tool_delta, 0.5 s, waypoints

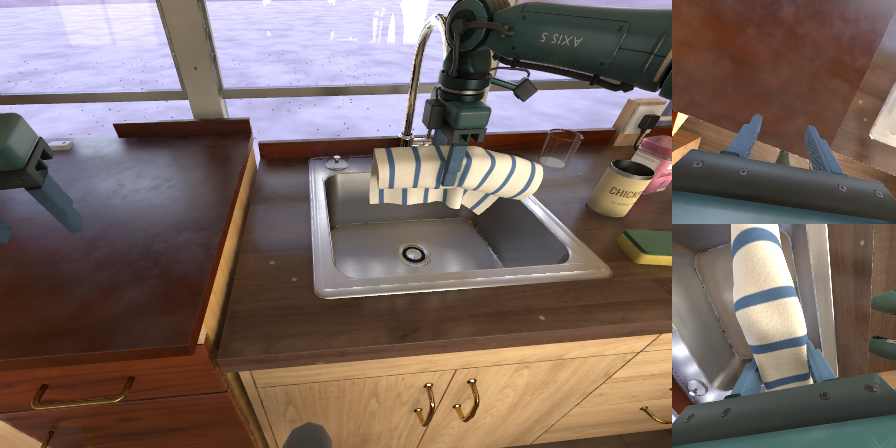R 180 256 464, 0 100 1, 9 1 -100, 51. L -329 213 262, -7 97 24, 97 0 26, 60. Base. Camera 1327, 0 63 78, 100 0 0

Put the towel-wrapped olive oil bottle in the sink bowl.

R504498629500500500491 L500500500 B500500500
